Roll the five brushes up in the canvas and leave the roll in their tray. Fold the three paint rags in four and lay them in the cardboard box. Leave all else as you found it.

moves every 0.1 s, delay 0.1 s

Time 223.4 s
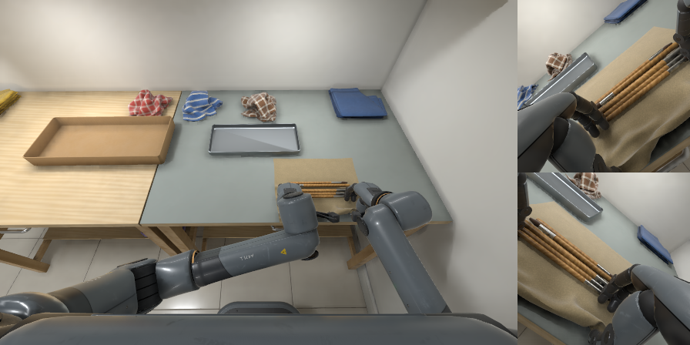C554 R574654327501600501499499600029t518529621i526576624m506573623r487540564e585613214 L523651325501600501499501400052t517488623i527420624m506420624r487460567e441617266 E500554

R500501502t500505500m500495500 Lt501483498i499507499m500506499r500500497
R500501502t499494502i500501500m500501501r500500499 L499502503t502471494i499512498m500512497
R500500502t499486504i500505501m500505502r500500503 L499502503t503464490i499517497m500517496r500500497
R500500503t499481504i501509502m500508502r500500505 Lt502476493i499514498m500513497r500500497
Rt499487503i500506502m500504502 L500501501t501491498m500507499
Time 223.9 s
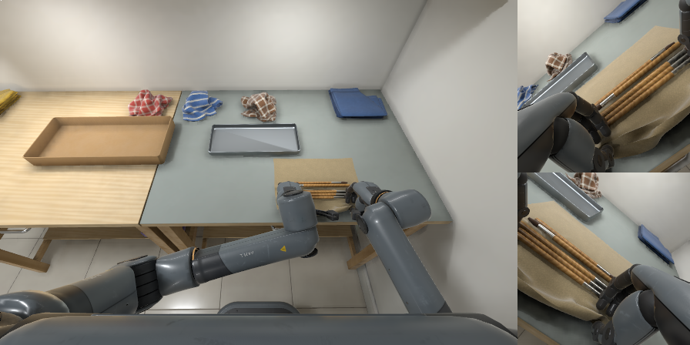C554 R574654328501600500499500600021t517531622i525568623m506569623r487540563e585613215 L523652327500600500499500400005t519456617i525435622m506435621r487460563e441616267 E500554

R500501502t499491501i500505501m500502501 L500500502t499506503i500500501m500499501r500500499
Rt499495501i500502501m500499501 L500500503t498517506i501494502m500494503r500500503
R500502502 L501500503t498524507i501490502m500491504r500500505
R500502502t500500501i500499500m500498500 L501500502t499517505i501492502m500495503
R500502502t500506499i500498499 L500501502t500509502i501492502m500497501
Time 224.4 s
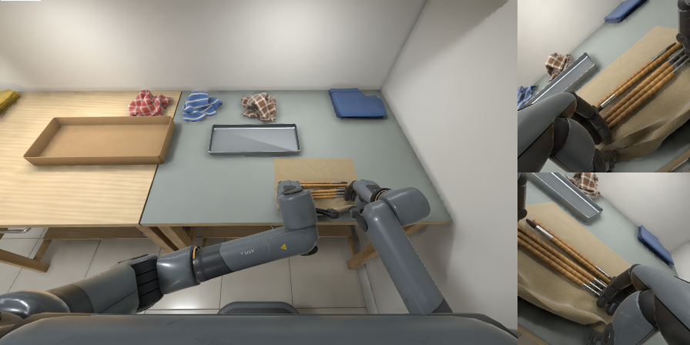C554 R574654329501600500499500600033t517521624i526571625m506571625r487540567e586613216 L523652328501600500499500400021t517470622i525434623m506432624r487460566e441616268 E500554

R500502503t501512498i500495499m500496499r500500498 L500502503i500497502m500500501
Rt502521495i499492498m500492497r500500497 Lt500503501
R500502503t502521494i499491498m500491497r500500497 L500502502t500500501i500500501m500502501
R500501503t503525490i499487496m500487495r500500497 L500502503t500495499i500501499m500502499
Rt502519492i499488497r500500497 Lt501487497i500505498m500505498r500500498
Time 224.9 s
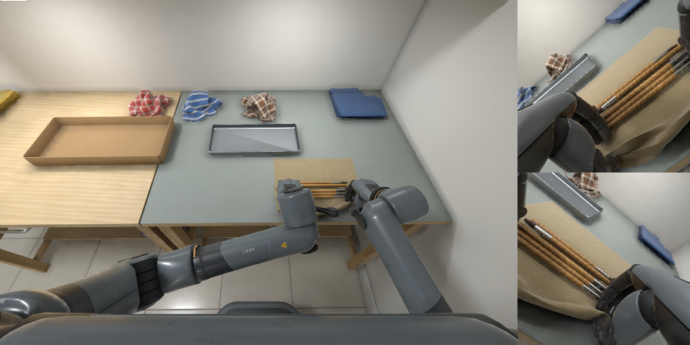C554 R574654330501600500499500600003t518542619i525562622m506561622r487540563e586613217 L523651328501600500499500400026t517475624i525434625m506432625r487460567e441616268 E500554

R500500502t501511496m500493498r500500497 L500503503t502479494i499509497m500508497r500500497
R500501502t501508498m500496500r500500497 L500502503t503474491i499511497m500510496
R500501502t501505498i499492498m500497500 L500501503t503473488i499513496m500512495r500500497
R500500502t500503500i499494499m500498500r500501497 L500500502t502481491i499511496m500510496r500500497
R500500502t500501501i500495500m500499501 L500500502i499512496r500500497
